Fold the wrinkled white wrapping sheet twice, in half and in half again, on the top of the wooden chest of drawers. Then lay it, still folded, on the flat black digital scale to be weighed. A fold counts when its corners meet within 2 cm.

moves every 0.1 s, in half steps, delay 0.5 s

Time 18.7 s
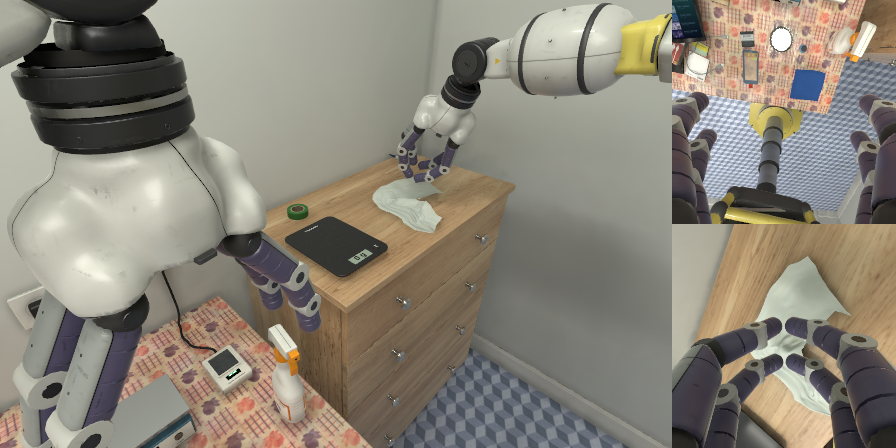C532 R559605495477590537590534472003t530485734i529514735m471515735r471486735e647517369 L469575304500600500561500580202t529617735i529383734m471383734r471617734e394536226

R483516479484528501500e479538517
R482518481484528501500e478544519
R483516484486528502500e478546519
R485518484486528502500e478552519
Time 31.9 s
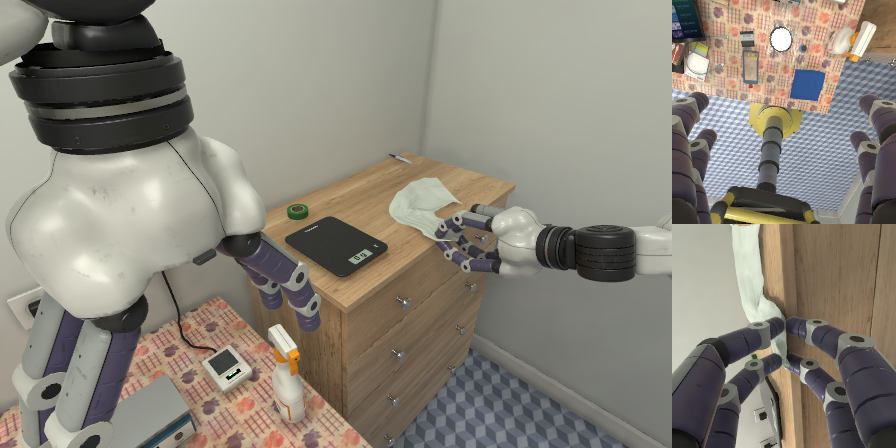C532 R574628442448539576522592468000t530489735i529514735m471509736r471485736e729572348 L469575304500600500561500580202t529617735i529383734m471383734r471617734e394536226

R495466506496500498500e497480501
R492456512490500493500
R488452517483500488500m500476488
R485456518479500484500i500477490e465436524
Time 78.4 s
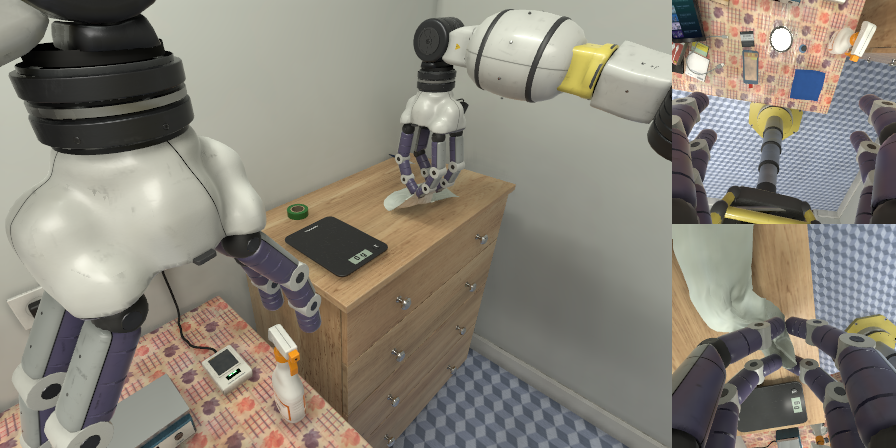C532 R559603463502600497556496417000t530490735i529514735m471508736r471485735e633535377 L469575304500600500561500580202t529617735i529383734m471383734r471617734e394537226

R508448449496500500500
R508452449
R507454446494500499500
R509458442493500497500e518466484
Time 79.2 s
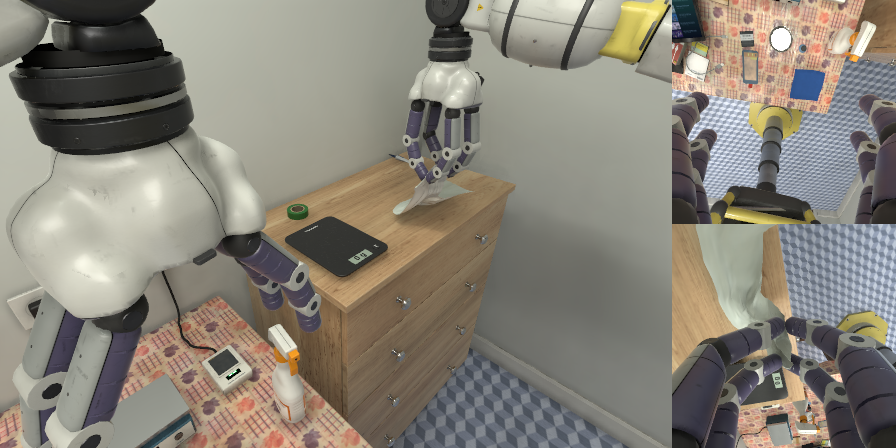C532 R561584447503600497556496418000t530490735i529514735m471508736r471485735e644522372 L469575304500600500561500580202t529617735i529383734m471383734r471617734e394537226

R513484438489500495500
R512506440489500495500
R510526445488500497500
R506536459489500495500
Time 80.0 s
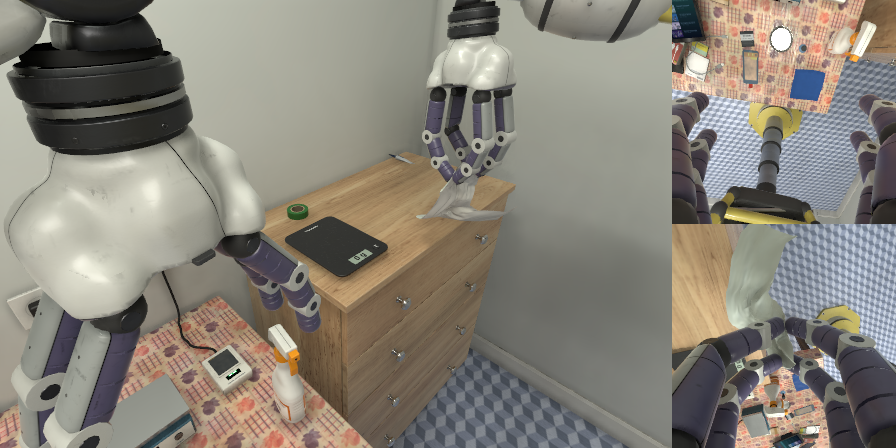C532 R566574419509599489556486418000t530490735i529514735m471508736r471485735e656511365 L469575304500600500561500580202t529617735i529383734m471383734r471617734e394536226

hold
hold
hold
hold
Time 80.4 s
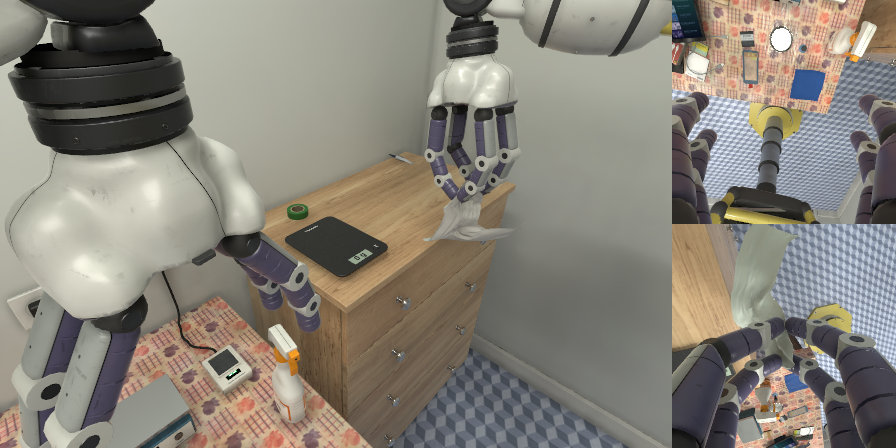C532 R567579413511598485555481419000t530490735i529514735m471508736r471485735e658513365 L469575304500600500561500580202t529617735i529383734m471383734r471617734e394536226

hold
hold
hold
hold
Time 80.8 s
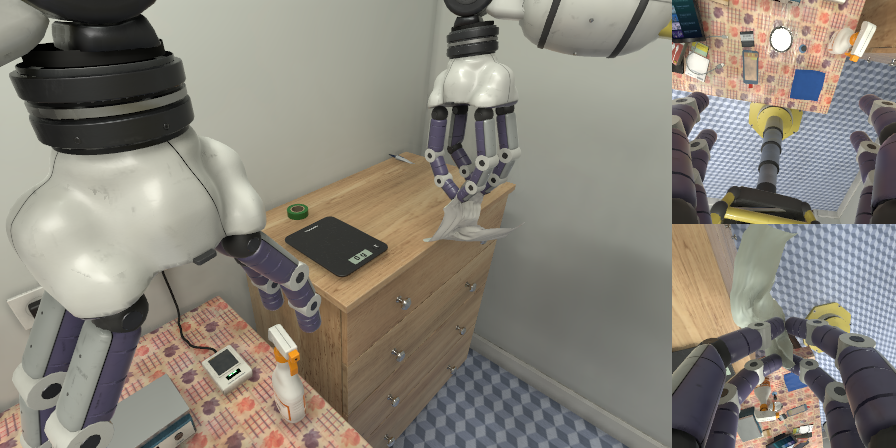C532 R567579413511598484556481419000t530490735i529514735m471508736r471485735e658514366 L469575304500600500561500580202t529617735i529383734m471383734r471617734e394536226

hold
hold
hold
hold
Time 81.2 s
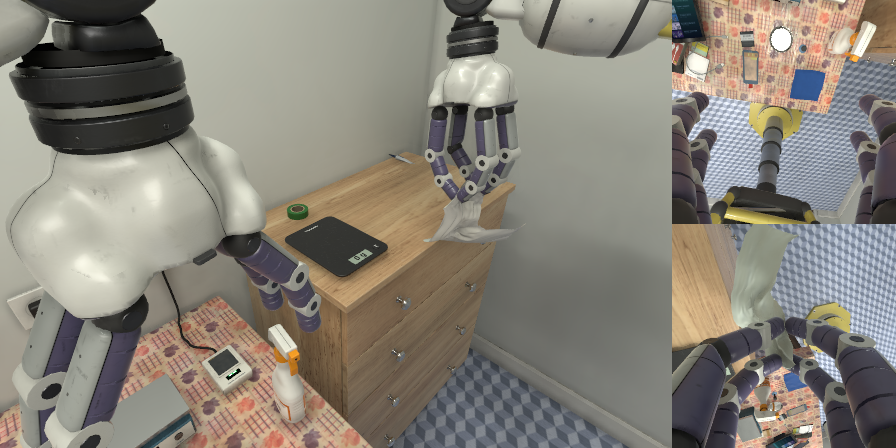C532 R567579413511598484556481419000t530490735i529514735m471508736r471485735e658514366 L469575304500600500561500580202t529617735i529383734m471383734r471617734e394536226

hold
hold
hold
hold
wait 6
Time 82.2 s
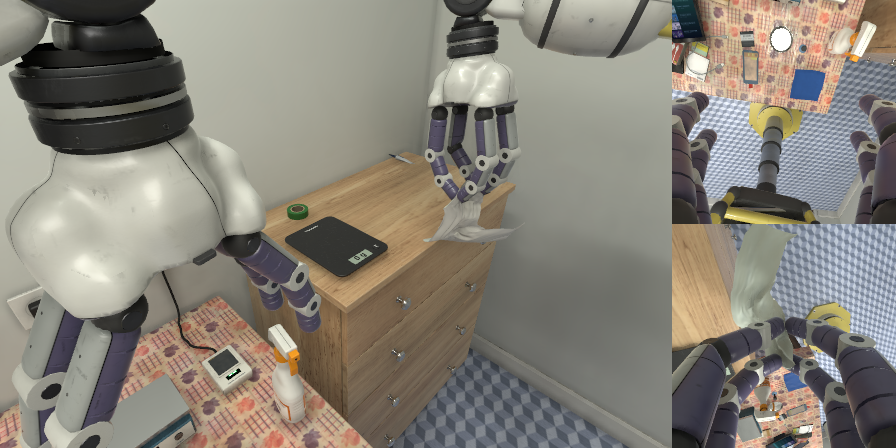C532 R567579413511598484556481419000t530490735i529514735m471508736r471485735e658514366 L469575304500600500561500580202t529617735i529383734m471383734r471617734e394536226

hold
hold
hold
hold
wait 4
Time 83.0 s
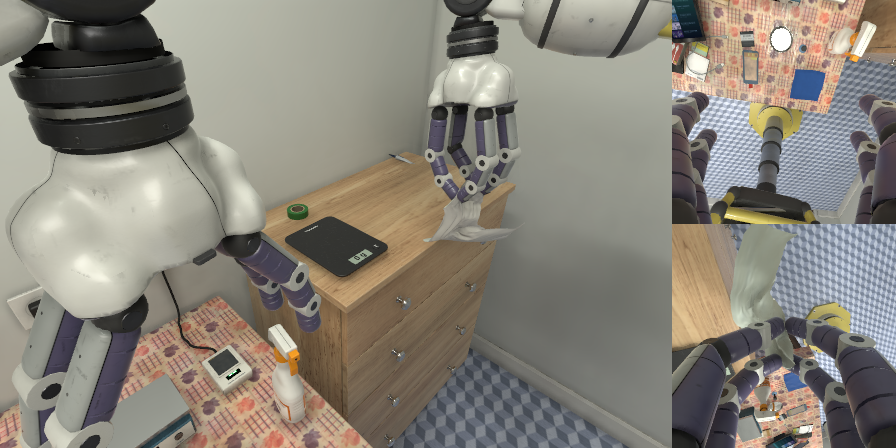C532 R567579413511598484556481419000t530490735i529514735m471508736r471485735e658514366 L469575304500600500561500580202t529617735i529383734m471383734r471617734e394536226

hold
hold
hold
hold
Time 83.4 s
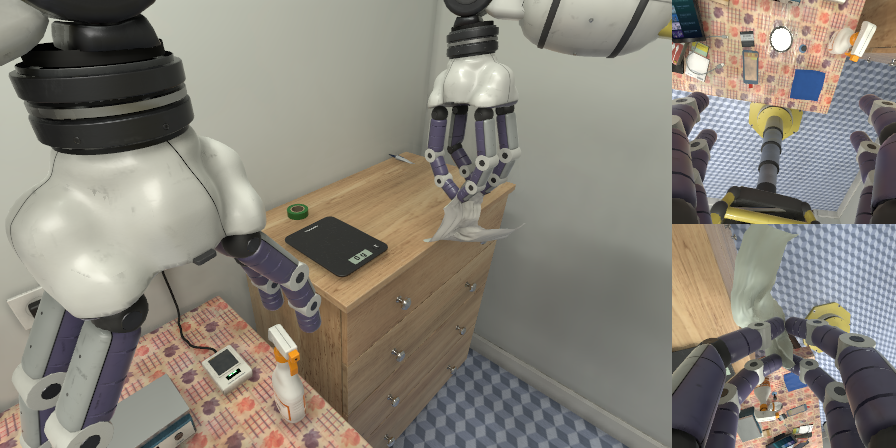C532 R567579413511598484556481419000t530490735i529514735m471508736r471485735e658514366 L469575304500600500561500580202t529617735i529383734m471383734r471617734e394536226

hold
hold
hold
hold
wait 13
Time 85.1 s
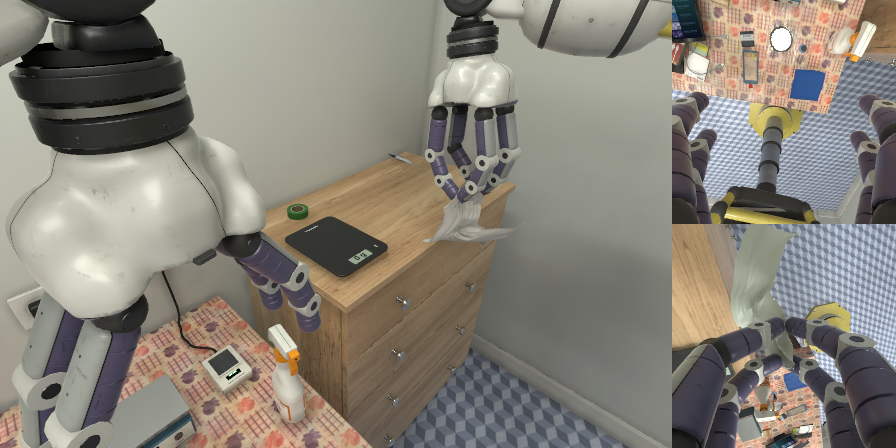C532 R567579413511598484556481419000t530490735i529514735m471508736r471485735e658514366 L469575304500600500561500580202t529617735i529383734m471383734r471617734e394536226

hold
hold
hold
hold
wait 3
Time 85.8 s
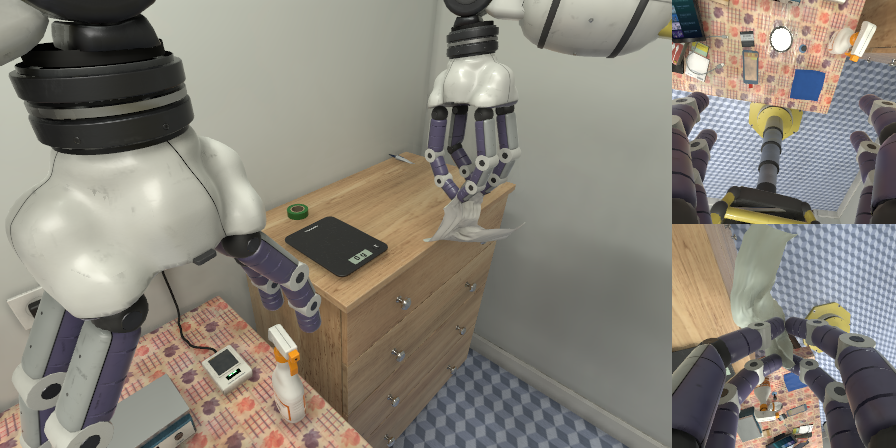C532 R567579413511598484556481419000t530490735i529514735m471508736r471485735e658514366 L469575304500600500561500580202t529617735i529383734m471383734r471617734e394536226

hold
hold
hold
hold
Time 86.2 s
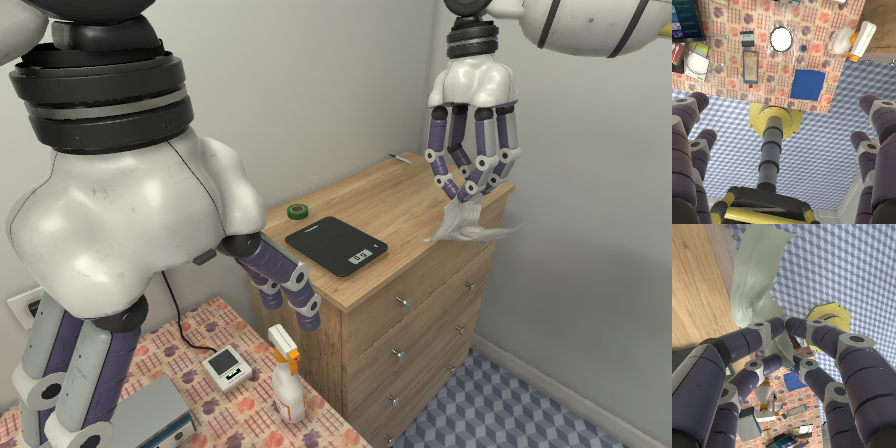C532 R567579413511598484556481419000t530490735i529514735m471508736r471485735e658514366 L469575304500600500561500580202t529617735i529383734m471383734r471617734e394536226

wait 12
R503482499505498504500
R508466497512496508500
R514452493520494514500
R516452494524494520500
R516472499525494522500e593510479
R516498503525492522500
R515520507523492522500
R512532508523494522500
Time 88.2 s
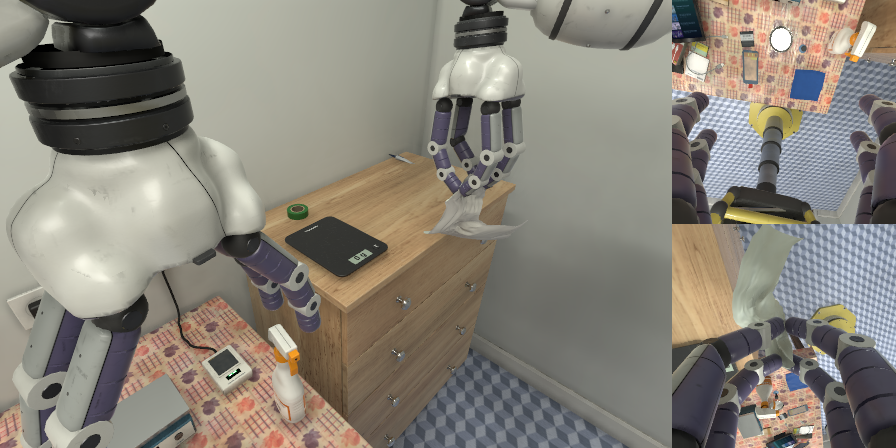C532 R568575413507599490558488419000t530490735i529514735m471508736r471485735e661512364 L469575304500600500561500580202t529617735i529383734m471383734r471617734e394536226

R512542508522494523500
R512550508522492523500e593572490
R511554509522492523500
R510556511521492525500
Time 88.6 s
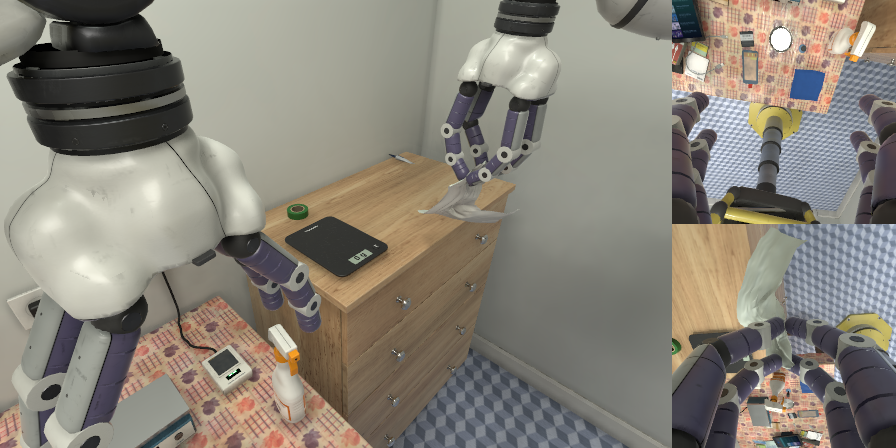C532 R571571414492599511562513423000t530490735i529514735m471508736r471485735e680513359 L469575304500600500561500580202t529617735i529383734m471383734r471617734e394537226

R508562512521492525500
R507572514521492525500
R504580515521492525500e577606476
R502580514521492525500
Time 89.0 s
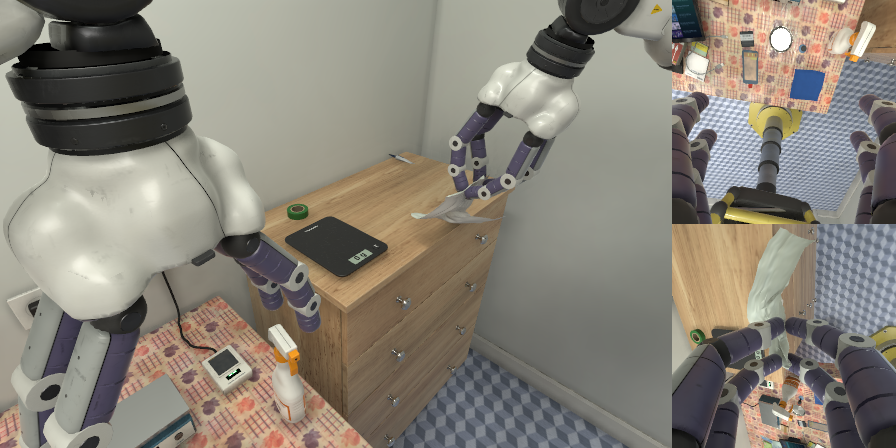C532 R572580417477593528562537431000t530490735i529514735m471508736r471485735e699524356 L469575304500600500561499580202t529617735i529383734m471383734r471617734e394536226

R502580514520494524500
R500578515517494521500
R500578515513492519500
R500576515512492517500
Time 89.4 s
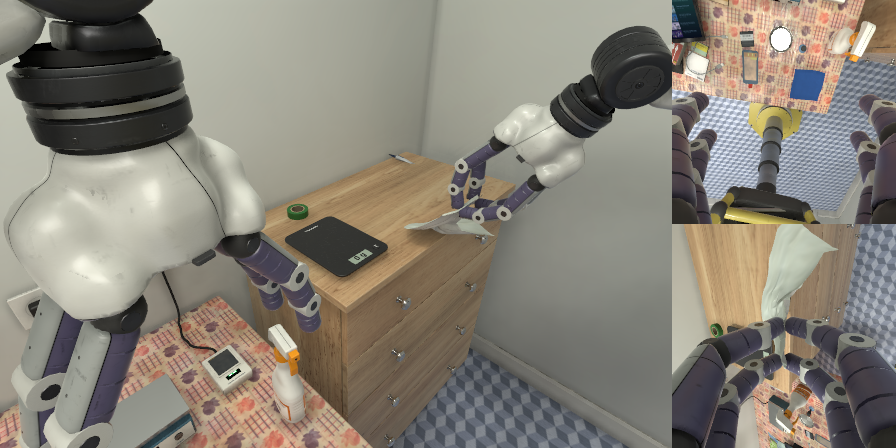C532 R573594420460582542558558442000t530490735i529514735m471508736r471485735e716541352 L469575304500600500561500580202t529617735i529383734m471383734r471617734e394536226

R500564513511494514500
R500546509508496510500
R503526503
R504510502
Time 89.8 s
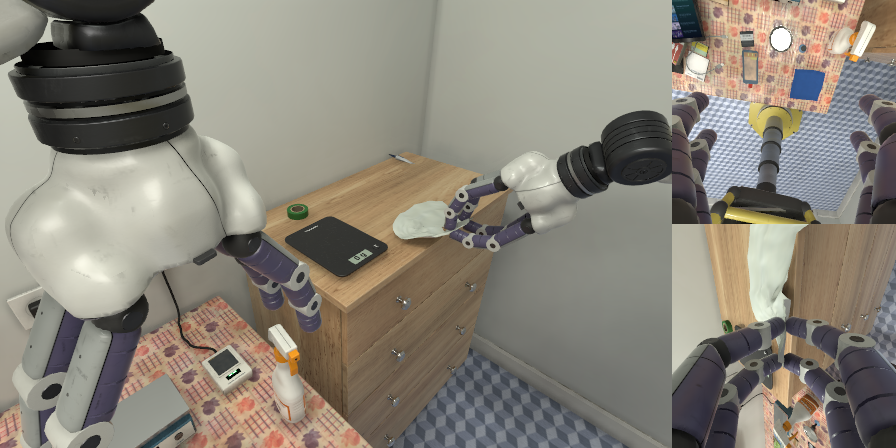C532 R572610424446568550550573454000t530490735i529514735m471508736r471485735e728560347 L469575304500600500561500580202t529617735i529383734m471383734r471617734e394536226

hold
hold
hold
hold
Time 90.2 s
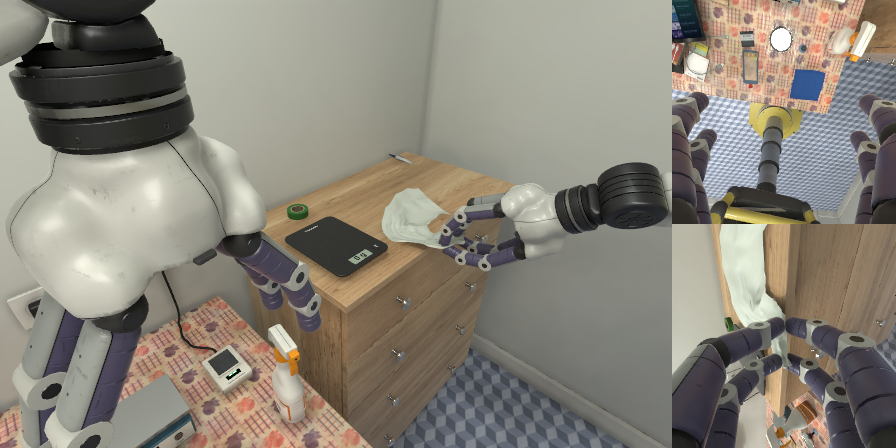C532 R571622427439559552546580462000t530490735i529514735m471508736r471485735e733569343 L469575304500600500561500580202t529617735i529383734m471383734r471617734e394536226

hold
hold
hold
hold
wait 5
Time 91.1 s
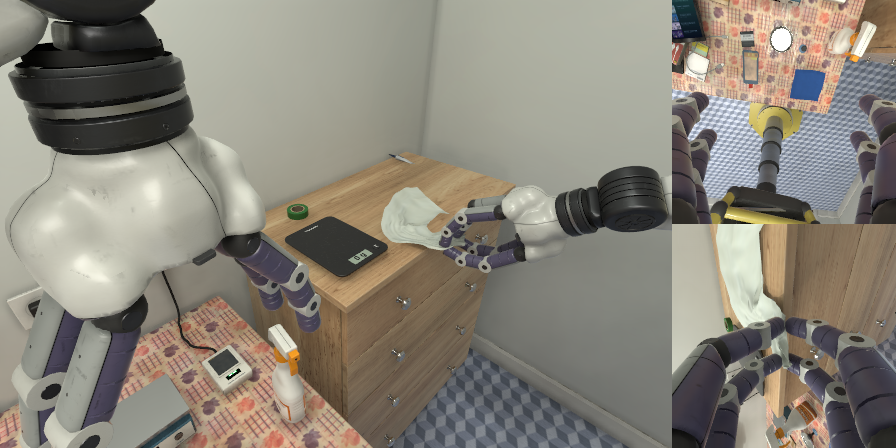C532 R571622427439559552545581462000t530490735i529514735m471508736r471485735e734570343 L469575304500600500561500580202t529617735i529383734m471383734r471617734e394536226

hold
hold
hold
hold
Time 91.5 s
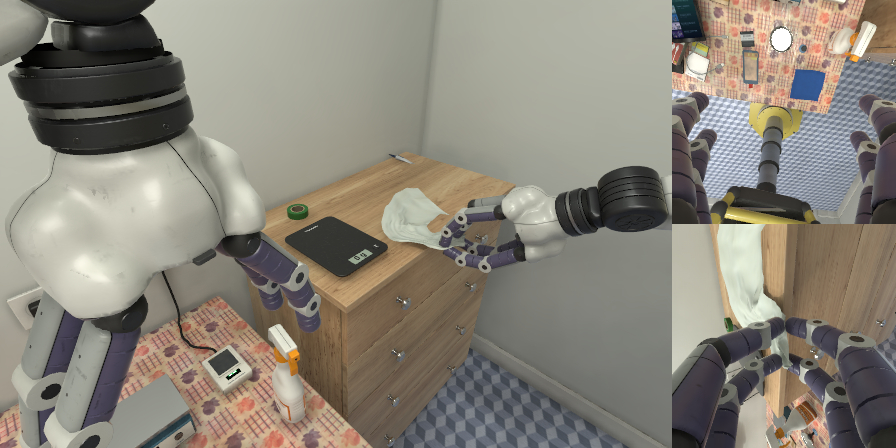C532 R571622427439559552545581462000t530490735i529514736m471508736r471485735e734570343 L469575304500600500561500580202t529617735i529383734m471383734r471617734e394536226

hold
hold
hold
hold
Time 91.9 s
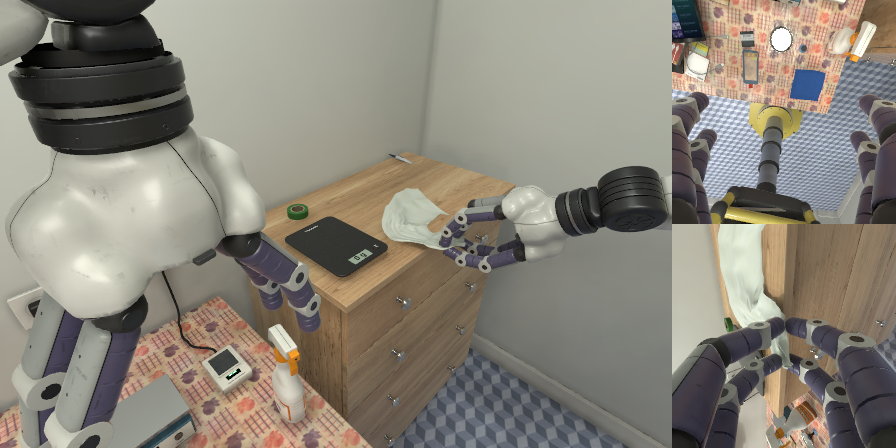C532 R571622427439559552545581462000t530490735i529514736m471508736r471485735e734570343 L469575304500600500561500580202t529617735i529383734m471383734r471617734e394536226

hold
hold
hold
hold
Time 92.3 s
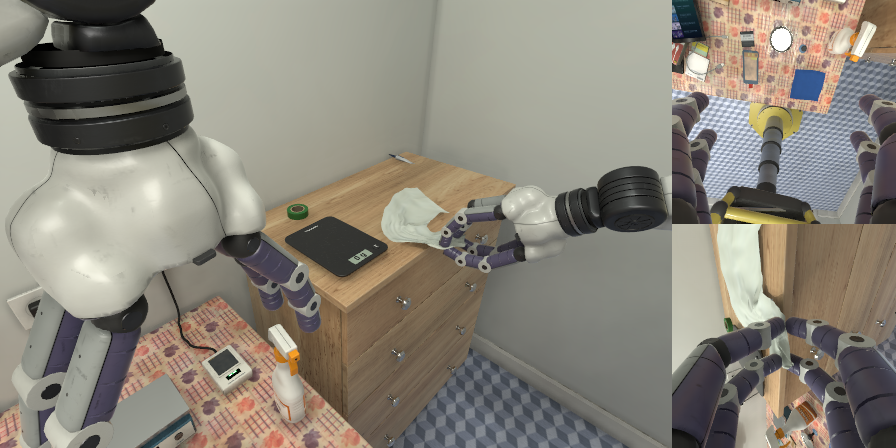C532 R571622427439559552545581462000t530490735i529514736m471508736r471485735e734570343 L469575304500600500561500580202t529617735i529383734m471383734r471617734e394536226

hold
hold
hold
hold
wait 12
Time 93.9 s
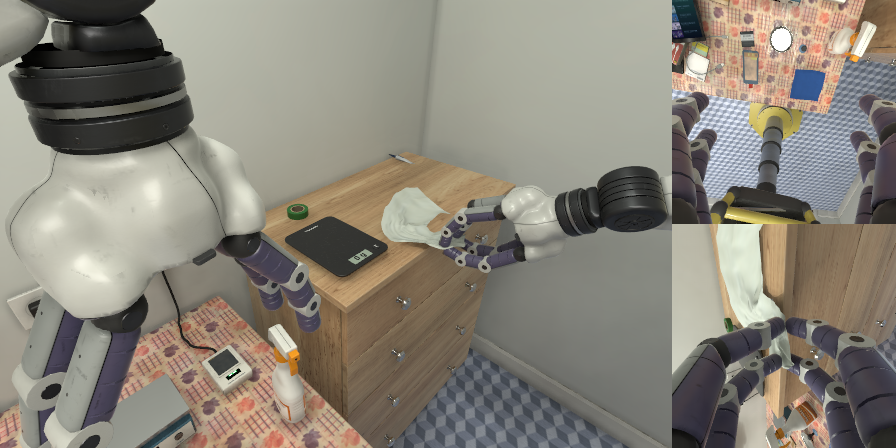C532 R571622427439559552545581462000t530490735i529514736m471508736r471485735e734570343 L469575304500600500561500580202t529617735i529383734m471383734r471617734e394536226

hold
hold
hold
hold
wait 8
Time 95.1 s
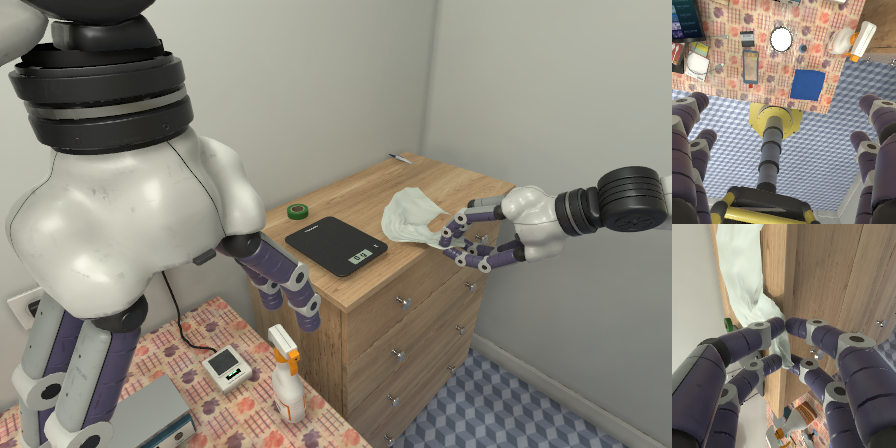C532 R571622427439559552545581462000t530490735i529514736m471508736r471485735e734570343 L469575304500600500561500580202t529617735i529383734m471383734r471617734e394536226

hold
hold
hold
hold
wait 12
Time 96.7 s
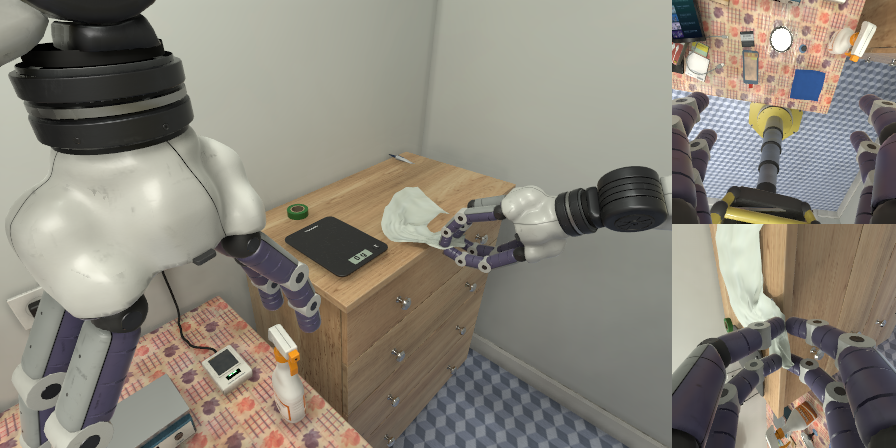C532 R571622427439559552545581462000t530490735i529514736m471508736r471485735e734570343 L469575304500600500561500580202t529617735i529383734m471383734r471617734e394536226

hold
Lt500500498
Lt500497500
Lt500476508
Lt500476508
Lt500476507
Lt500476505
Lt500476504
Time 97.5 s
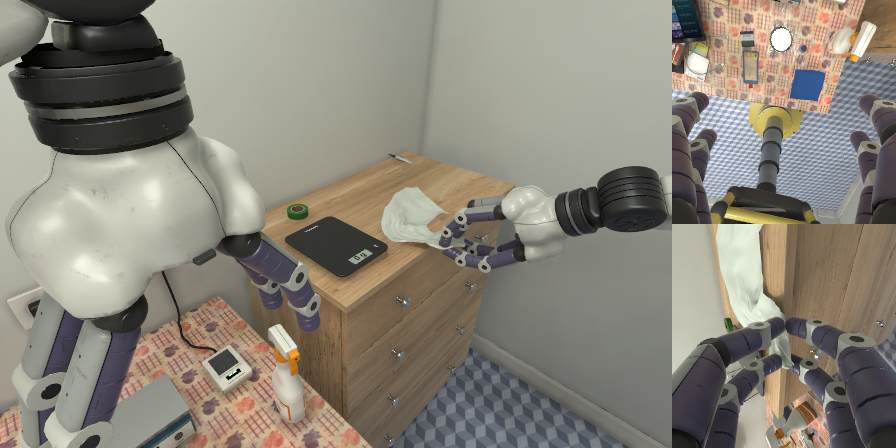C532 R571622427439559552545581462000t530490735i529514736m471508736r471485735e734570343 L469575304500600500561500580202t529616734i529383734m471383734r471617734e394536226

Lt500475503
Lt500475501
Lt500475500
Lt500475499
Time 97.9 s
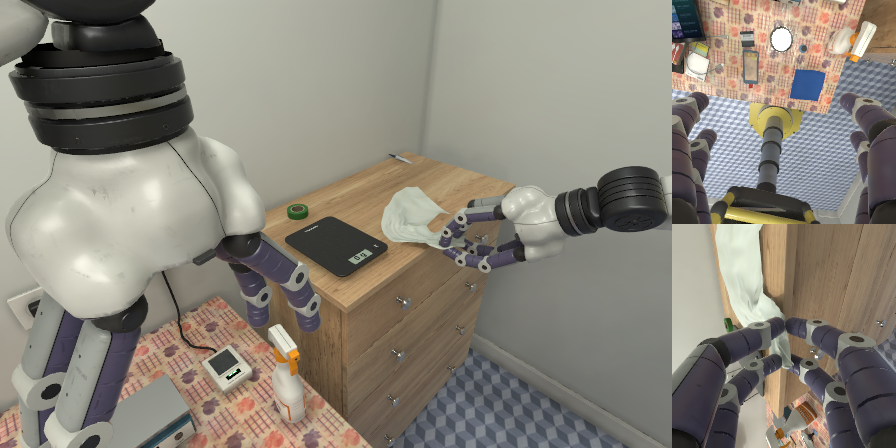C532 R571622427439559552545581462000t530490735i529514736m471508736r471485735e734570343 L469575304500600500561500580181t529589742i529383734m471383734r471617734e394536226

Lt500476497
Lt500483497
Lt500489497
Lt500492497
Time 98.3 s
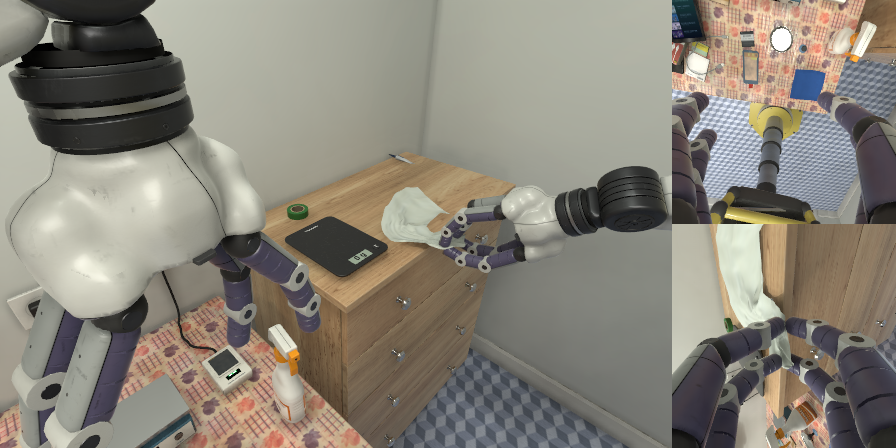C532 R571622427439559552545581462000t530490735i529514736m471508736r471485735e734570343 L469575304500600500561500580148t529556746i529383734m471383734r471617734e394536226

L505500513503504503500t500493497e508484502
L512500536506508507500t500494497
L522500563510512511500t500494497e533476533
L528500583514514513500t500495497
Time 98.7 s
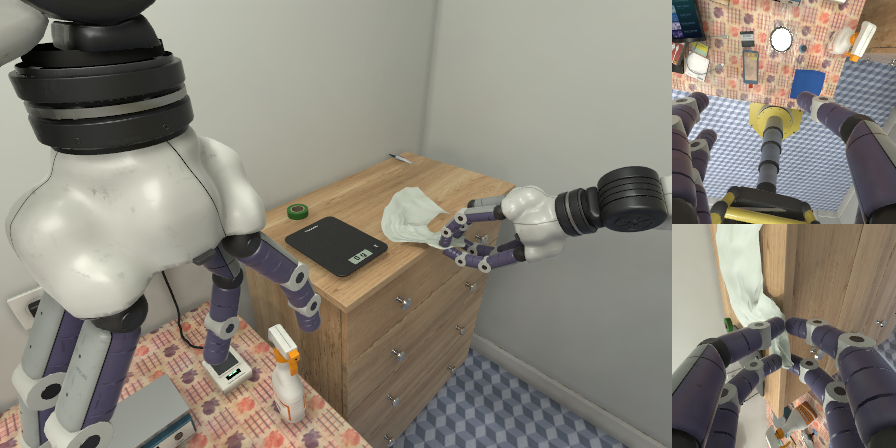C532 R571622427439559552545581462000t530490735i529514736m471508736r471485735e734570343 L469575304500600500561500580120t529529743i529383734m471383734r471617734e394536226

L529502590517518516500t500495497
L532504594520520518500t500495496
L533506596522518519500t500495496
L529506595521518516500t500496497
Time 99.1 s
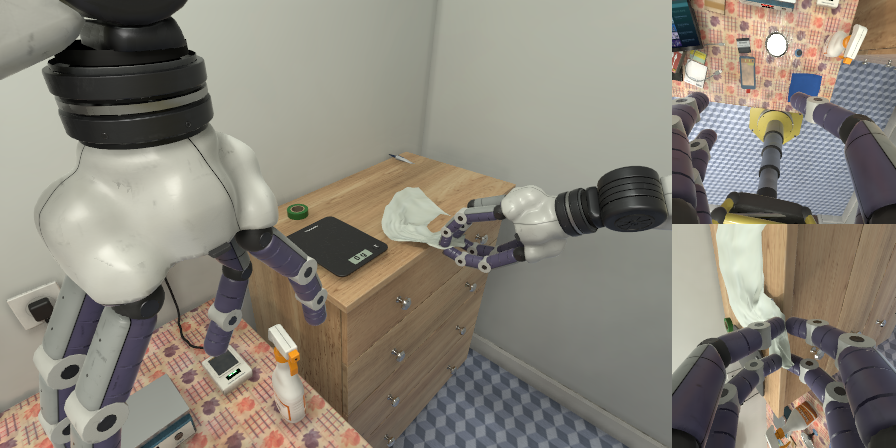C532 R571622427439559553545581462000t530490735i529514736m471508736r471485735e734570343 L471575310497600503564500577111t529520739i529383734m471383734r471617735e396534228

L530506593523520517500
L530508593523520517500
L530508593523518517500
L529510590523518517500
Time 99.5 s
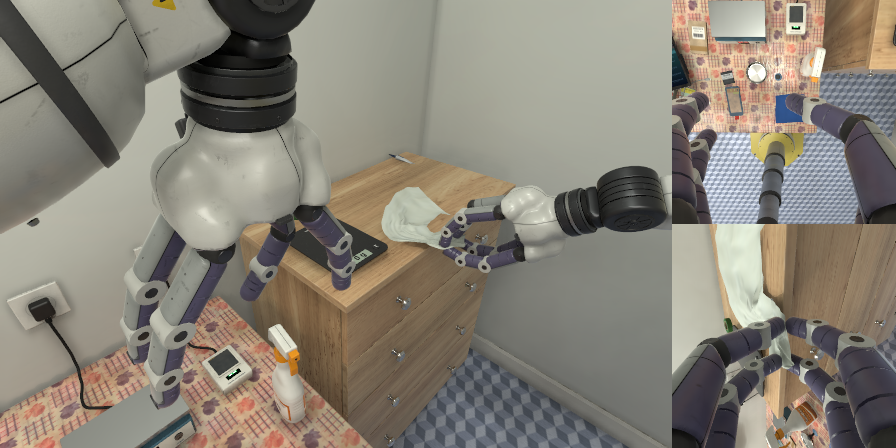C532 R571622427439559553545580462000t530490735i529514736m471508736r471485735e733569343 L477576331486598513574501567104t529513735i529383734m471383734r471617735e408530239

L528512592524520515500
L528512592524520515500
L528512592524520515500
L527512589524520515500
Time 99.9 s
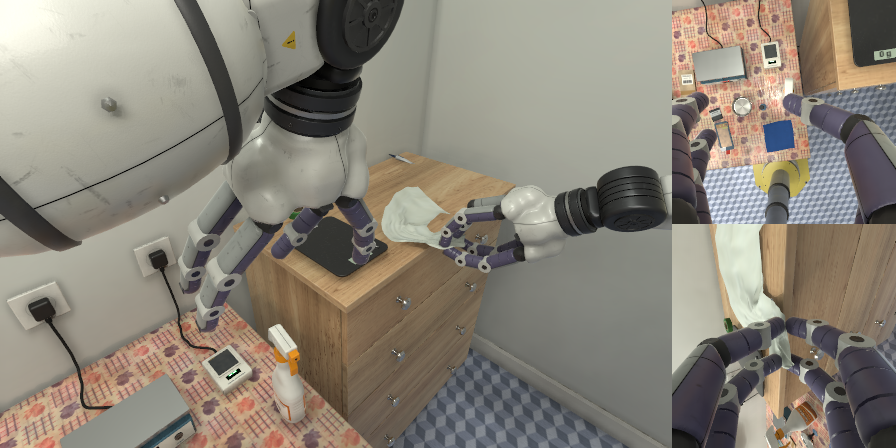C532 R571622427439559553545580462000t530490735i529514736m471508736r471485735e733569343 L483577352477594527583504556101t529510733i529383734m471383734r471617734e419529249

L528516588523520513500
L528520588521520512500
L529524590524520511500
L528526588524518511500
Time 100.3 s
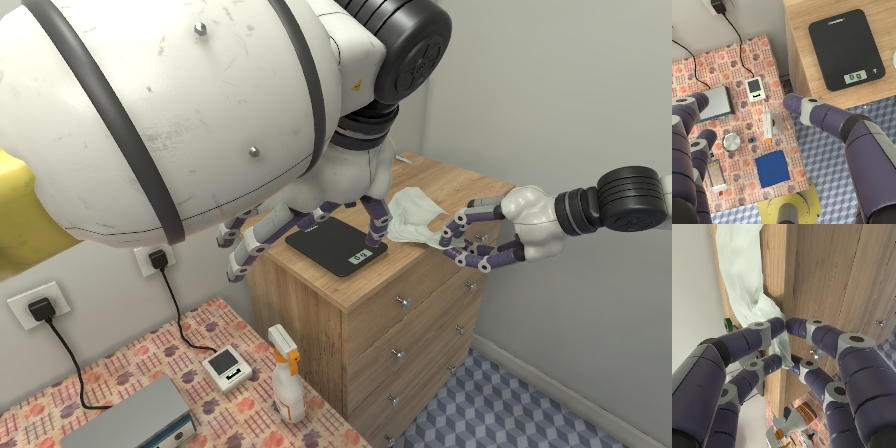C532 R571622427439559553545580462000t530490735i529514736m471508736r471485735e734569343 L489580373471586542589508544101t529510733i529383734m471383734r471617734e429529256

L525532589524518511500
L525536589522520510500
L528538588522520510500
L526540587522520510500
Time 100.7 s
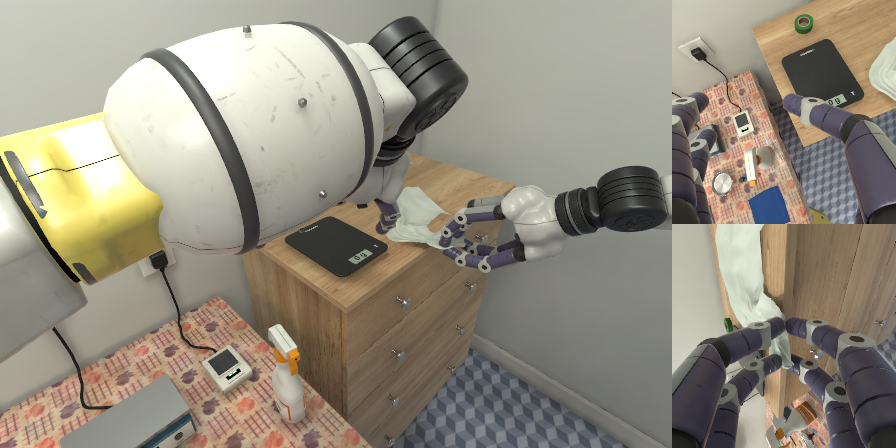C532 R571622427439559553545580462000t530490735i529514736m471508736r471485735e734569343 L495583393470577556594513533101t529510733i529383735m471383734r471617735e438532262

L529542586524520511500
L528546588524520511500
L523542574520518509500
L518532552515514507500
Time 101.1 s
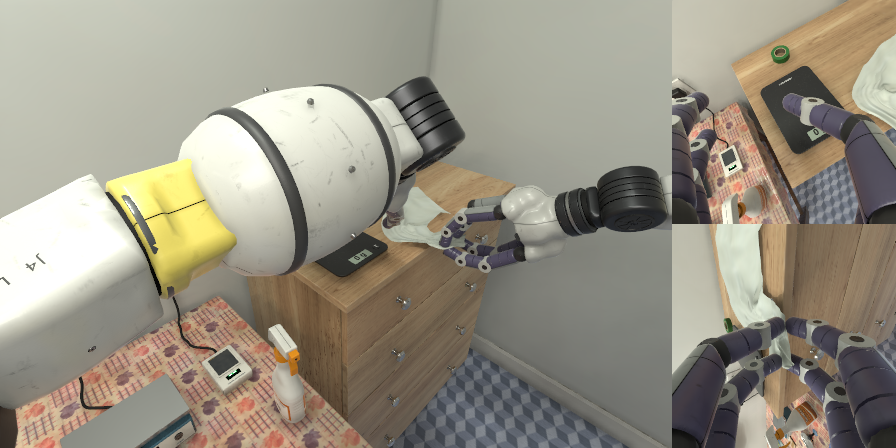C532 R571622427439559553545580462000t530490735i529514736m471508736r471485735e734569343 L501590414471567569596518523101t529510733i529383735m471383735r471617735e445538268

R499498497 L511520529512508503500
L507516514
L507520510
L506524511
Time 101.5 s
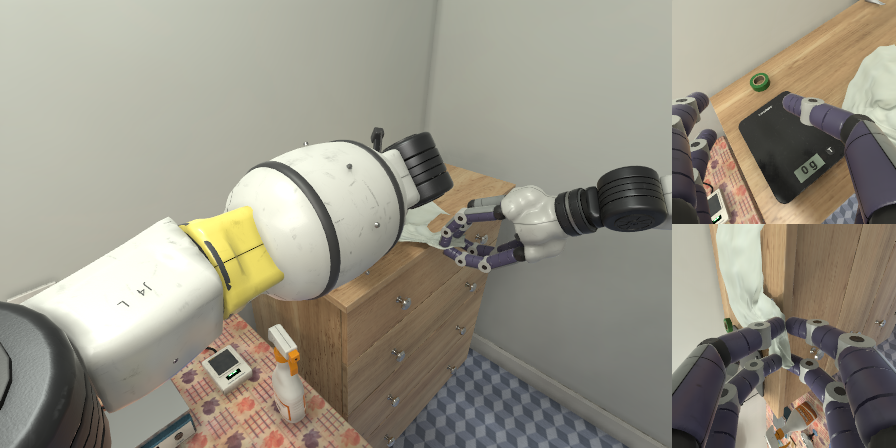C532 R571622427439559553545580462000t530490735i529514736m471508736r471485735e734569343 L507599433476555580596524513101t529510733i529383735m471383735r471617735e453548274

L508528512
L508528512
L508528512
L508526512
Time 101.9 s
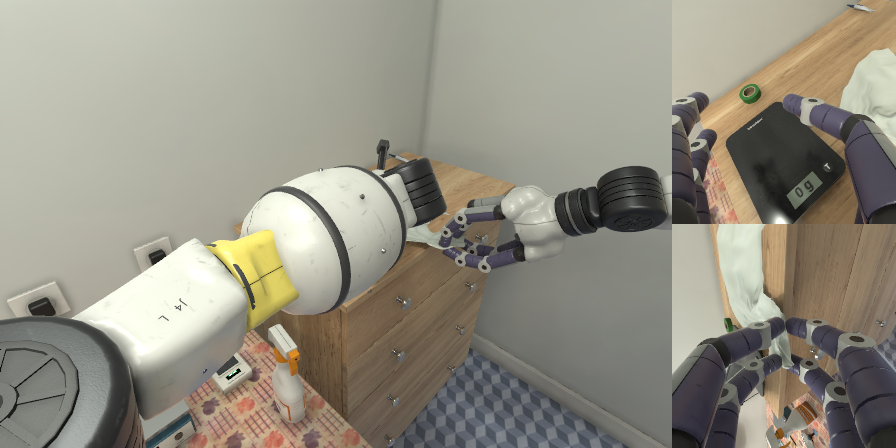C532 R571622427439559553545580462000t530490735i529514736m471508736r471485735e733569343 L510604440478551583596526510101t529510733i529383735m471383735r471617735e456553276

L506524511
L505518509e505524502
L503510503
hold
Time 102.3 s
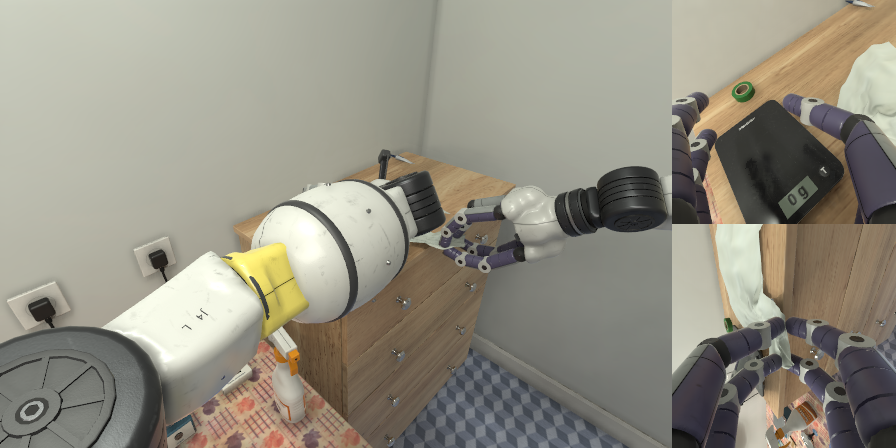C532 R571622427439559553545580462000t530490735i529514736m471508736r471485735e734569343 L511610442478550584596525510101t529510733i529383735m471383735r471617735e459557278

L500500500
hold
hold
hold
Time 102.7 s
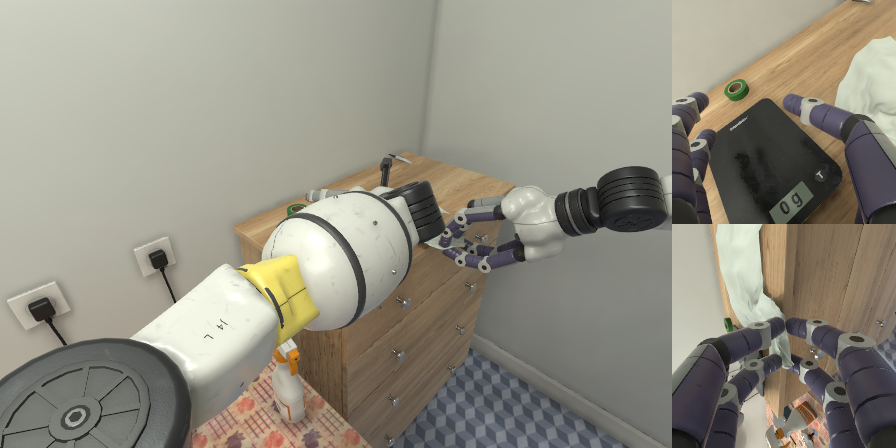C532 R571622427439559552545580462000t530490735i529514736m471508736r471485735e734569343 L513615445478550584596525510101t529510733i529383735m471383735r471617735e462562279

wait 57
L500502500
R495496502498504499500e492482507
R488490503496508498500
R484478506494506493500
R487470509489502486500
R485466513482500481500
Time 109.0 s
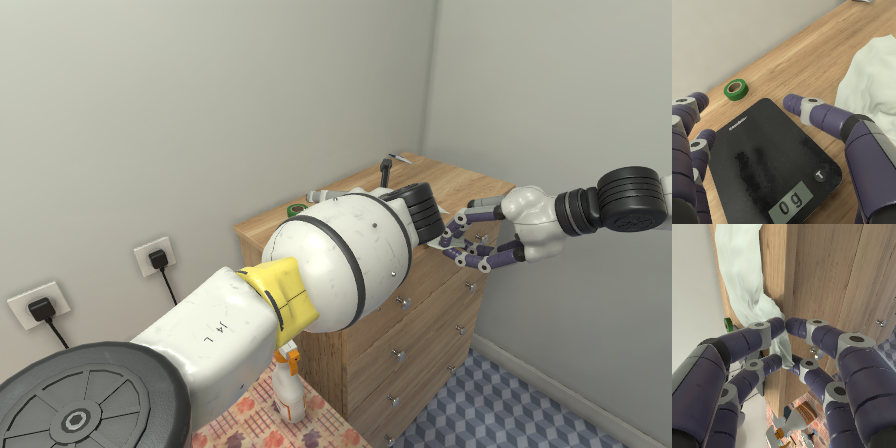C532 R571622427439559553545581462000t530490735i529514736m471508736r471485735e734570343 L513615445478550584596525510101t529510733i529383735m471383735r471617735e462563279

R482464516480500477500
R479466517479500475500
R478468519477500474500
R477472520477500474500e407420539
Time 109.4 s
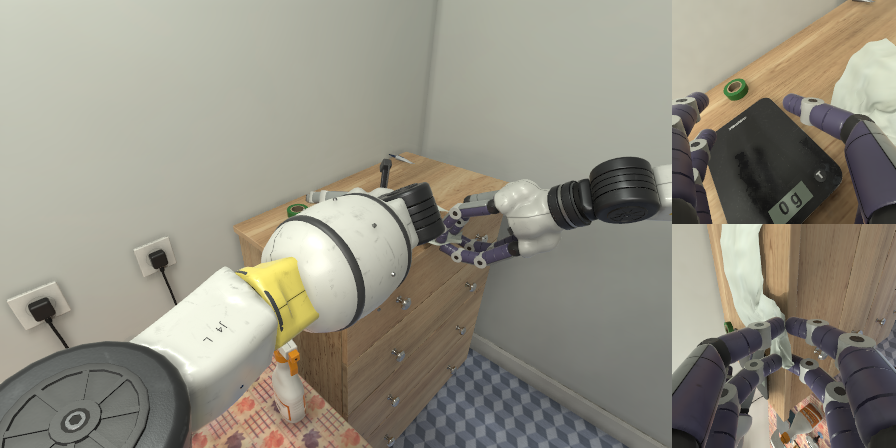C532 R569619428443563553546578457000t530490735i529514736m471508736r471485735e730564346 L513615445479550584596525510101t529510733i529383735m471383735r471617735e462563279

R477474522479500473500
R477478522481500474500
R474480523480502476500
R474484523480502476500
